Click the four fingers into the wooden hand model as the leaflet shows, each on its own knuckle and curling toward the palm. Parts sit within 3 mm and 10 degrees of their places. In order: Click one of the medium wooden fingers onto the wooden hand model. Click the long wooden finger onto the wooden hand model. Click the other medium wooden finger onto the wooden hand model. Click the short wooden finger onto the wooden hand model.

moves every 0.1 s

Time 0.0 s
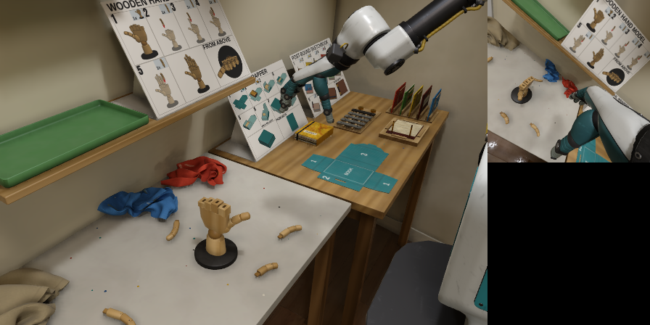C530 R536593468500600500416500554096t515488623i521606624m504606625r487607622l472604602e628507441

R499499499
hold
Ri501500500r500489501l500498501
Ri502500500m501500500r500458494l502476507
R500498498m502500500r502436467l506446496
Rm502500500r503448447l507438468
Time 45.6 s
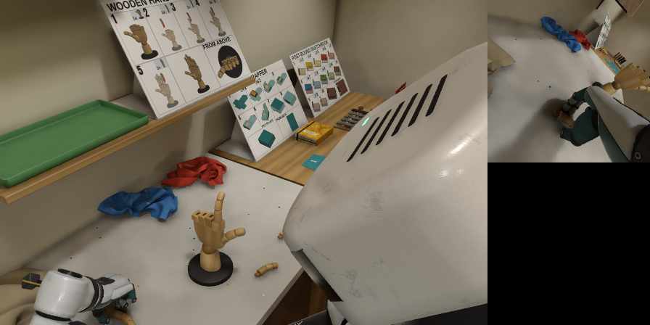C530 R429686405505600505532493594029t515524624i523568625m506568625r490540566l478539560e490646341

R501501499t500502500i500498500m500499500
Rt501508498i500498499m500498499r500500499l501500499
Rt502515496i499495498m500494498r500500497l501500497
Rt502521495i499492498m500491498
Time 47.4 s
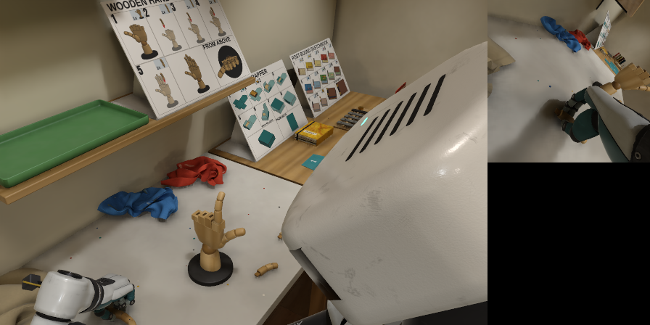C530 R429687405506600506532493594011t516536623i524562625m506562624r490543556l478542551e490646341

R500490499
R501481498
R502475497500499500500
R500479497499496501500
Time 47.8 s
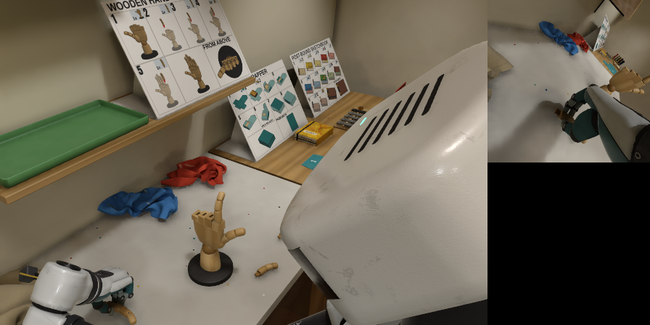C530 R429680405506600506532493595011t515536623i524562625m506562624r490543556l478542551e489645341

R497486498498492502500
R493489499496488503500
R491486499496484504500
R491485499496482505500
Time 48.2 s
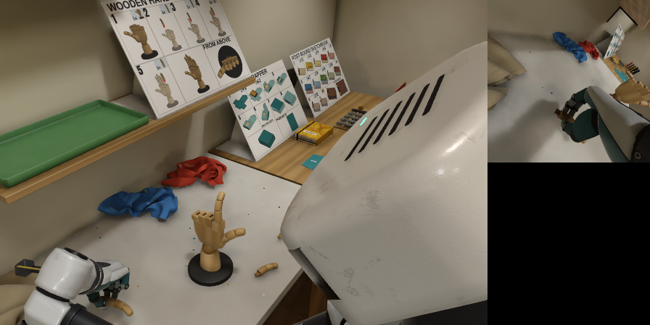C530 R426676405501600501514499599011t515536623i524562625m506562624r490543556l478542551e490646341

R491485498497481505500
R491485498498482505500
R491485497499482505500
R492485496499481505500
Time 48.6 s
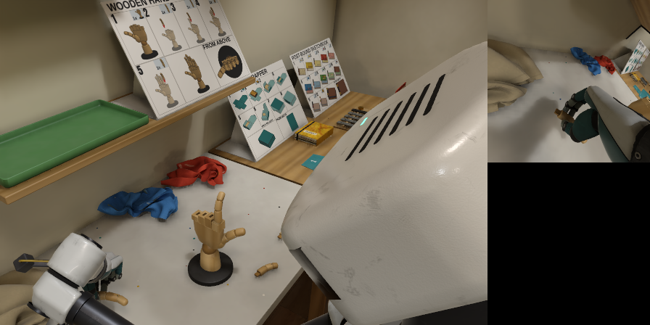C530 R422670404494600497489502599011t515536623i524562625m506562624r490543556l478542551e492648341

R492485495500481505500
R492485494501482505500
R493485494501482506500
R493485493501482506500
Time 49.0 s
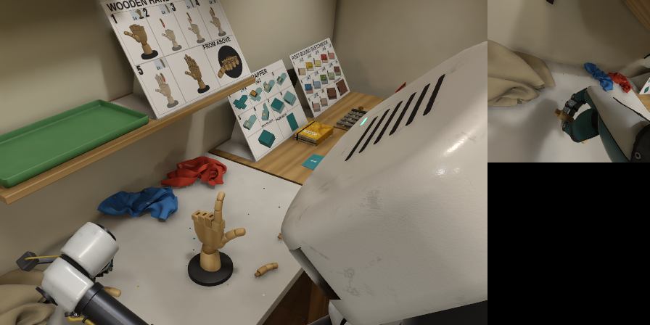C530 R419665402488599496464499593011t515536623i524562625m506562624r490543556l478542551e494650340

R494485493502482505500
R494485493503482505500
R495485492503482506500t504524490
R495485492504482506500
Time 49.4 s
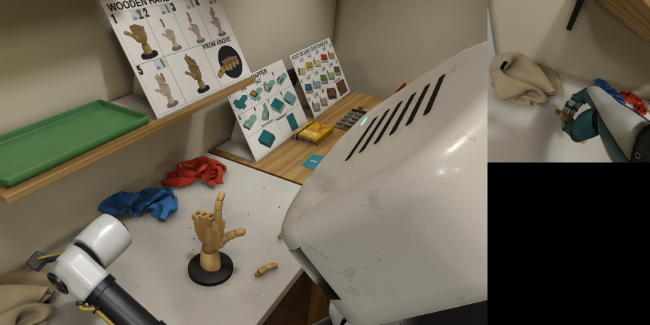C530 R416660399482598496442493581011t516536623i524562625m506562624r490543556l478542551e496652341

R495486492504482506500
R494486491504482506500
R494485490505482506500
R494485490505482506500
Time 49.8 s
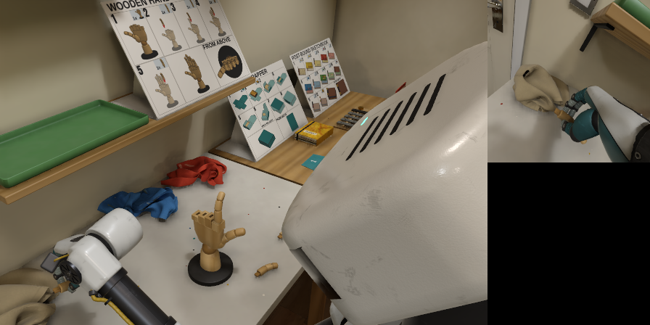C530 R413655396475597497425483563011t516536623i524562625m506562624r490543556l478542551e498653342

R495485490505482506500
R495485490506483506500
R495485489506483506500
R495486489506483506500
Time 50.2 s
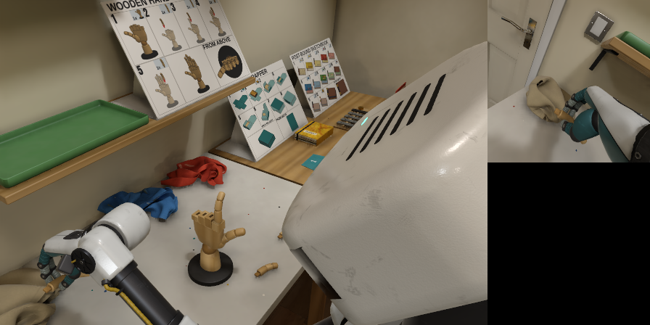C530 R411649393468595498414472542011t516536623i524562625m506561624r490543556l478542551e500654344

R496486489506483507500
R496487489506483507500
R496487488506483507500
R496486488507483507500
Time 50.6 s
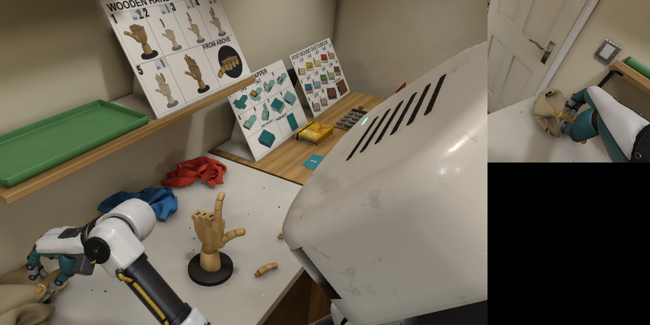C530 R409645389460592498410461518011t516536623i524562625m506561624r490543556l478542551e501655347

R496486488507483507500
R496486487507484507500
R497487487507484507500
R498487487507484508500
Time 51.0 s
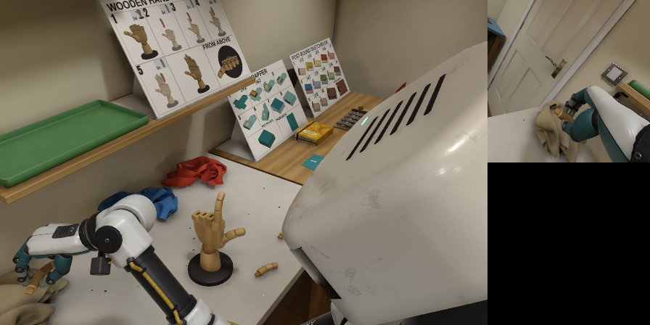C530 R407640384452588497413452493011t516536623i524562625m506561624r490543556l478542551e502654350

R498486487507484508500
R498486487507484508500
R498485487507484508500
R499485488507484509500
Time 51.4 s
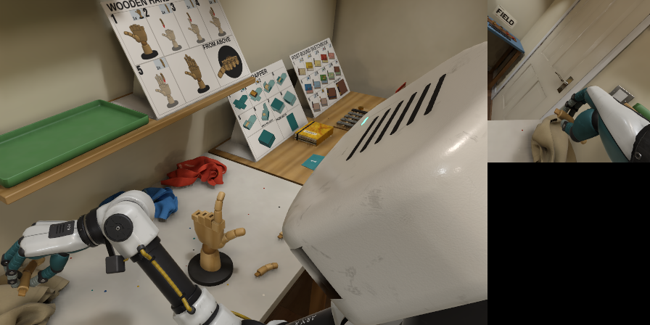C530 R405634379444582494422445470011t516536623i524562625m506561624r490543556l478542551e504654354

R499484489507484509500
R500484488506484510500
R500484489506485510500
R501486490505488508500
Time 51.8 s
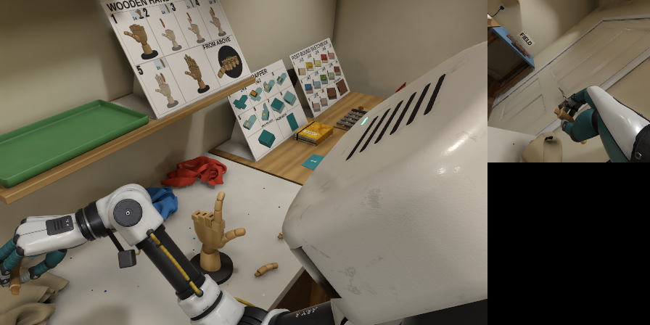C530 R405628375435575489438439450011t516536623i524562625m506561624r490543556l478542551e504652360

R501488492504491507500t502524489i497485494m500489495
R501493494502494504500
hold
hold
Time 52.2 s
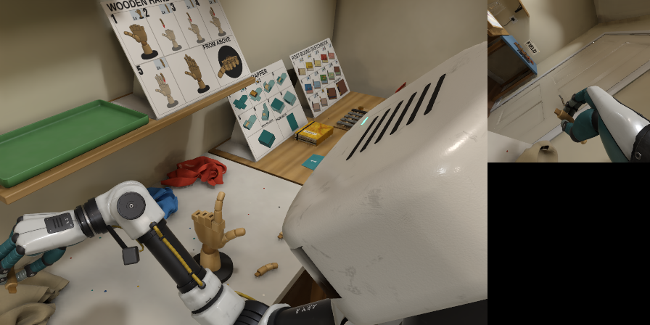C530 R405626374433572486445438444011t516536623i522562624m507561624r490543556l478542551e505651362

hold
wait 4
B499498499
R501498498 B496493496
R502498499 B491487492
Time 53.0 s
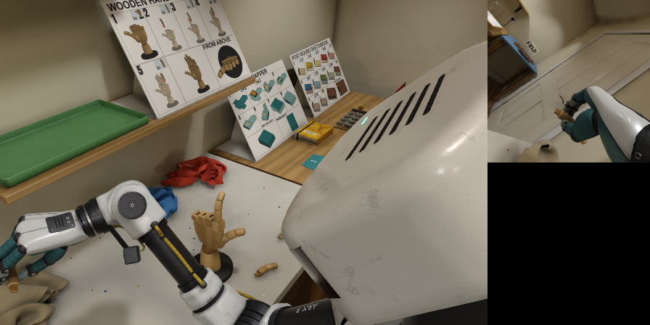C530 R406627375433573486445438444011t516536623i522562624m507561624r490543556l478542551e506651363

B486480488
B482473484
B479468480
B476464478
